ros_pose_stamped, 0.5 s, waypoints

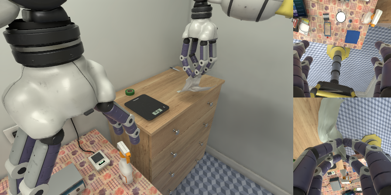R 781 -504 1176, -8 -1 -100, -100 0 8, 0, tips 30 -10 235, 29 14 235, -29 8 236, -29 -15 235. L 563 100 1182, 0 0 -100, 32 -95 0, 202, tips 29 117 235, 29 -117 234, -29 -117 234, -29 117 234. Camera 308 116 1485, 71 -47 -52, -57 -82 -2
right_pose: {position: {x: 0.7812, y: -0.5039, z: 1.1761}, orientation: {x: 0.707, y: -0.707, z: -0.024, w: 0.031}}
right_gripper: {position: 0.0000}
right_thumb: {thumb_x: 0.0297, thumb_y: -0.0097, thumb_z: 0.2349}
right_index: {index_x: 0.0295, index_y: 0.0136, index_z: 0.2353}
right_middle: {middle_x: -0.0295, middle_y: 0.0081, middle_z: 0.2358}
right_ring: {ring_x: -0.0295, ring_y: -0.0149, ring_z: 0.2349}
left_pose: {position: {x: 0.5625, y: 0.0999, z: 1.1818}, orientation: {x: 0.987, y: 0.161, z: 0.000, w: 0.001}}
left_gripper: {position: 0.2017}
left_thumb: {thumb_x: 0.0295, thumb_y: 0.1169, thumb_z: 0.2345}
left_index: {index_x: 0.0295, index_y: -0.1169, index_z: 0.2345}
left_middle: {middle_x: -0.0295, middle_y: -0.1169, middle_z: 0.2345}
left_ring: {ring_x: -0.0295, ring_y: 0.1169, ring_z: 0.2345}

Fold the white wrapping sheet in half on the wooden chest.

right_pose: {position: {x: 0.7138, y: -0.4758, z: 1.1788}, orientation: {x: 0.705, y: -0.704, z: -0.062, w: 0.058}}
right_thumb: {thumb_x: 0.0295, thumb_y: 0.0053, thumb_z: 0.2273}
right_index: {index_x: 0.0295, index_y: -0.0094, index_z: 0.2244}
right_middle: {middle_x: -0.0295, middle_y: -0.0162, middle_z: 0.2236}
right_ring: {ring_x: -0.0295, ring_y: 0.0079, ring_z: 0.2247}
left_pose: {position: {x: 0.5627, y: 0.0994, z: 1.1818}, orientation: {x: 0.987, y: 0.161, z: 0.000, w: 0.000}}
